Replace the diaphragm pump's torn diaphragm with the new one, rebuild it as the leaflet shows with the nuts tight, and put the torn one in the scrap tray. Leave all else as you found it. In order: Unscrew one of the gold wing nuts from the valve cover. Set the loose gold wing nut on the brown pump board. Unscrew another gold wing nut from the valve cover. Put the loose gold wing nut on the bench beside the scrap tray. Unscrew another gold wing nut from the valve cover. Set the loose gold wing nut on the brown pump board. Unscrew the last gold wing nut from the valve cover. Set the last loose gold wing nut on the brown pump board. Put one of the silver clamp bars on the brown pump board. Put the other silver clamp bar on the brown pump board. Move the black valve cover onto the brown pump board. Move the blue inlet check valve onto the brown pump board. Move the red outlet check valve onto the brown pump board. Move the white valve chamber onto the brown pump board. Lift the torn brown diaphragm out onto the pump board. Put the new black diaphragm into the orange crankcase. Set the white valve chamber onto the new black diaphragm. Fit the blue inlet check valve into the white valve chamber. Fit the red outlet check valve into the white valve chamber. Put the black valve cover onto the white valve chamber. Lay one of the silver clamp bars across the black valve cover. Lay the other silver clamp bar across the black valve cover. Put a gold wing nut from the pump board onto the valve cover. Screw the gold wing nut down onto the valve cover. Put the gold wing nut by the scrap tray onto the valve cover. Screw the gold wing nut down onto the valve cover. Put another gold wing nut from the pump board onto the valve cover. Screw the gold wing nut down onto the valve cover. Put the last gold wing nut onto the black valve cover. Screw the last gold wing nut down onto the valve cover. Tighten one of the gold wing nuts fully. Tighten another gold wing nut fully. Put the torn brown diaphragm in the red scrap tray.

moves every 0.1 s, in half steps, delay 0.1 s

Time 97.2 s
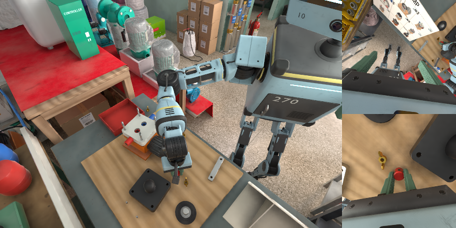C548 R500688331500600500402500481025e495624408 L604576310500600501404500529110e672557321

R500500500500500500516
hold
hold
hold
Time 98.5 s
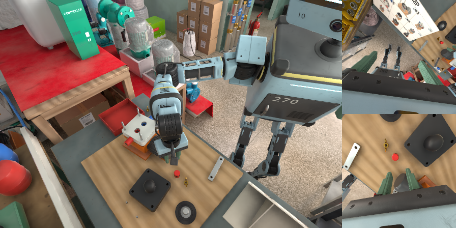C548 R493659338500600499408500461036e493615415 L604576310500600501404500529110e672557321

R444424562502476501500
R439436566502476501500
R433446571500474500500
R430460574500476500500
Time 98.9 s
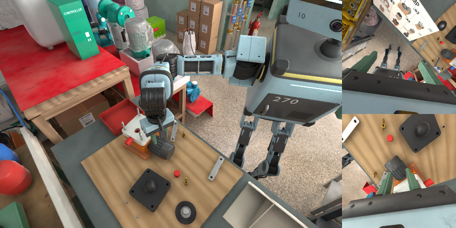C548 R480644353500600500417500445036e493610426 L604576310500600501404500529110e672557321

R429474578500476500500
R427498578500476500500
R430522574500474500500
R444552562500474500500
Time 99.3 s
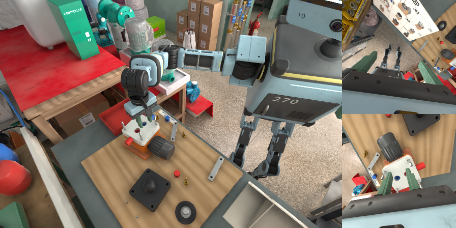C548 R465643369501600500428500431036e495606438 L604576310500600501404500529110e672557321

R459572543499476502500
R477570525499476502500e504502522
R491554510500476500500
R498528501500486500500
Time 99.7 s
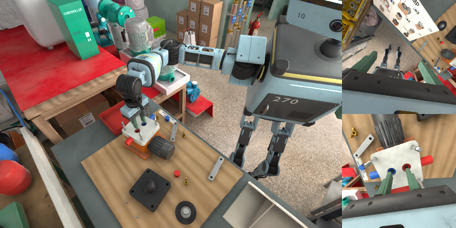C548 R459656376501600500442500419036e497606443 L604576310500600501404500529110e672557321

R500512500
hold
hold
R502512499
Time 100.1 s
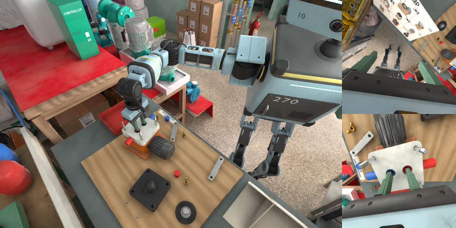C548 R459658376500600500443500418036e497606443 L604576310500600501404500529110e672557321

R502524499
R502520501
hold
hold
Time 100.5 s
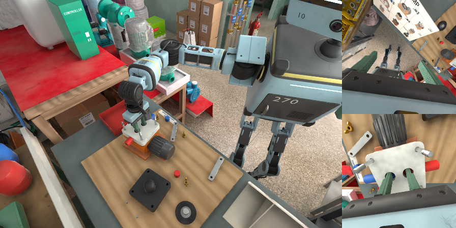C548 R460661376500600500443500418036e497606444 L604576310500600501404500529110e672557321

R500500500500498500464
hold
hold
hold
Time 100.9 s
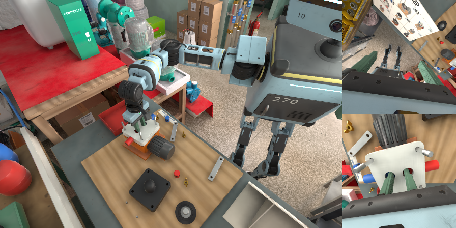C548 R460661376500600500444500417028e497606444 L604576310500600501404500529110e672557321

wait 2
R502480501
R502458501
R500444500
R500442500
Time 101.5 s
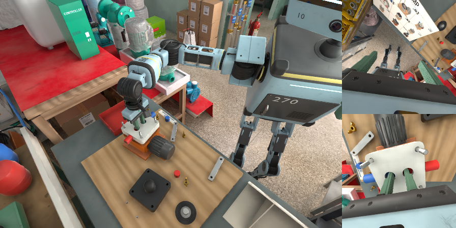C548 R460655376501600500444500417028e497606443 L604576310500600501404500529110e672557321

R500444500499500502500
R502444501
R502434501
R509426498500498500500
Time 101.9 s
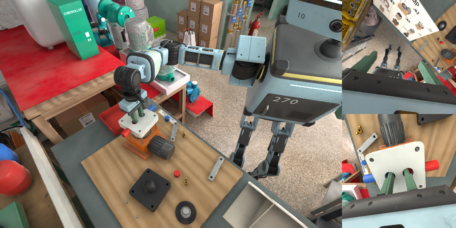C548 R460642376500600500444500417028e496605442 L604576310500600501404500529110e672557321

R536428489500494500500
R560440479500490500500
R550462483
R528484489500496500500
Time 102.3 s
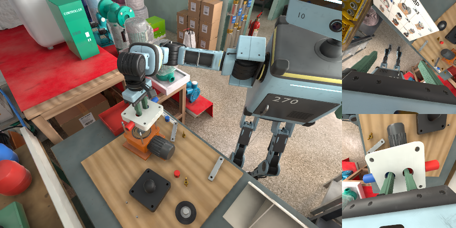C548 R469630373500600500448500415028e496605439 L604576310500600501404500529110e672557321

R516494494
R516494496500498500500
R516492496
R516490494500498500500
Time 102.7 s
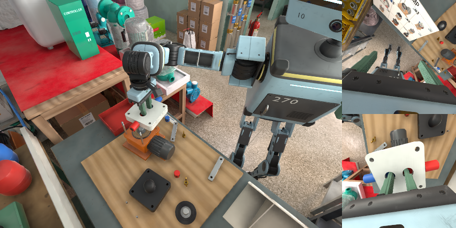C548 R472629372500600500449500414028e495605438 L604576310500600501404500529110e672557321

R516490494
R516492494500498500500
R516492494
R516492496500498500500
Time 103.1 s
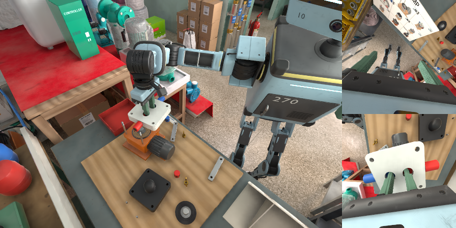C548 R476628370500600500450500413028e495605437 L604576310500600501404500529110e672557321

R516492496
R514492493500498500500
R514492493
R516492494500498500500e499500496
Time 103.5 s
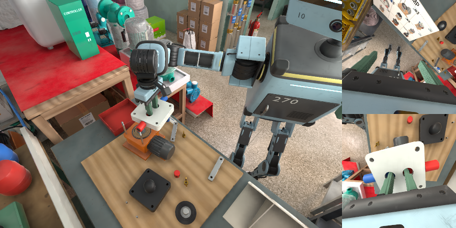C548 R479627369500600500451500413028e495606436 L604576310500600501404500529110e672557321

R518492495e501498498
R518492495500498500500e501500498
R518494496e500502500
R516494496e500504500
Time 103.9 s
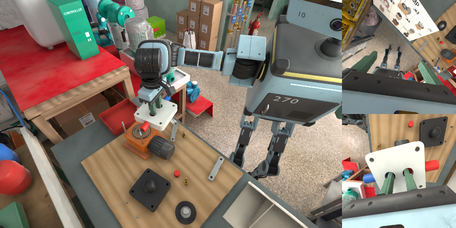C548 R482625368500600499453499412028e495605436 L604576310500600501404500529110e672556321

R516492494502498501500e503476503 Le500500500
R519492493e505466505 Le500500500
R519492493502498499500e506454508 Le500500500
R517492492502498499500e509442513
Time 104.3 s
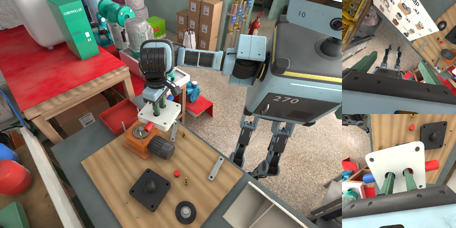C548 R486625367500600499454499411028e495605435 L604576310500600501404500529110e672556321

R517492492e510430515
R517492490504498499500e514418518 Le500500500
R519490491504498499500e516406519 Le500500500
R544490483504496499500e495500480
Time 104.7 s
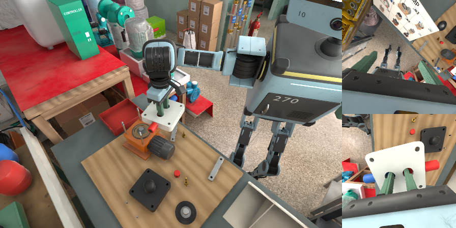C548 R489624365500600498455498411028e495605434 L604576310500600501404500529110e672556321

R580490472504492499500e493484463
R607504463504488501500
R605526464501488502500
R584558471501490498500
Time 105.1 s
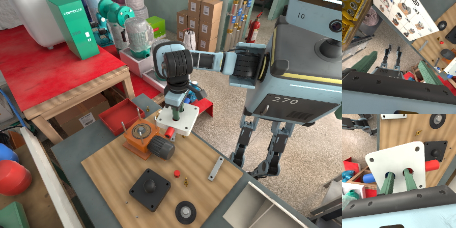C548 R508626358499600501461500408028e494602427 L604576310500600501404500529110e672557321

R562582477499488498500
R541598486499488498500
R529606491500490500500
R519608493500490500500
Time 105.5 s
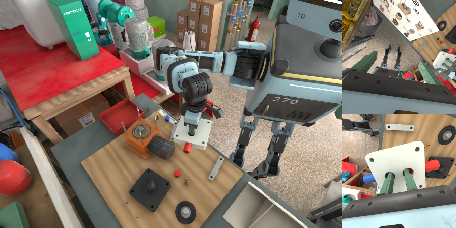C548 R518646354500600501469501405028e493605426 L604576310500600501404500529110e672557321

R512610495498490499500
R507610498499488498500
R504608499500488500500
R502596499500490500500
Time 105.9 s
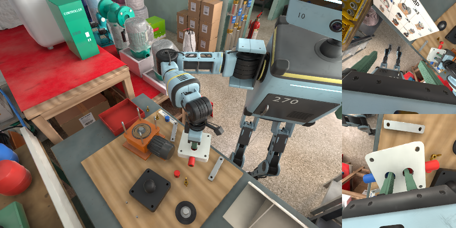C548 R520671354500600501477501403028e493609425 L604576310500600501404500529110e672557321

R501578498498490499500
R498556499498492499500
R500536500500494500500
R500518500500496500500
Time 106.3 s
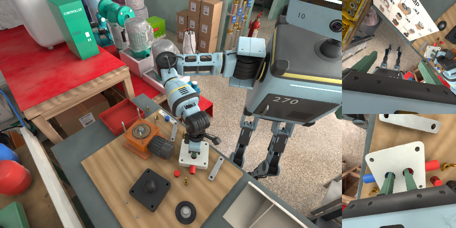C548 R520684354500600500483501401028e493612424 L604576310500600501404500529110e672557321

hold
hold
hold
R500498500
hold
hold
R501498498
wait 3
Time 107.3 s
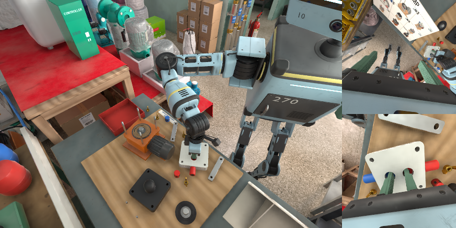C548 R520685353500600500484500401028e493612423 L604576310500600501404500529110e672557321

R500500500500500500515
R500500500500500500508
hold
hold
hold
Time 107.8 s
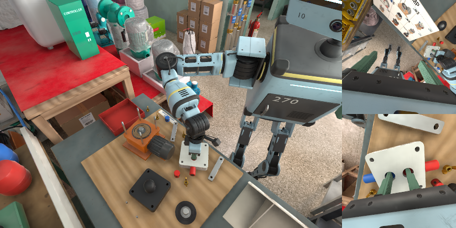C548 R520685353500600500484500401036e493612423 L604576310500600501404500529110e672557321

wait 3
R501500502
hold
R499500502
hold
hold
R498468501500502500500
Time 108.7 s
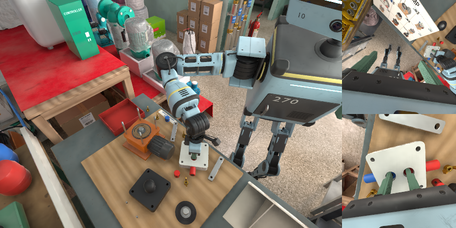C548 R520685354500600500484500401036e493612424 L604576310500600501404500529110e672557321

R491432504500506500503
R479412509499510502500
R465410513501512502500
R450412517502512501500
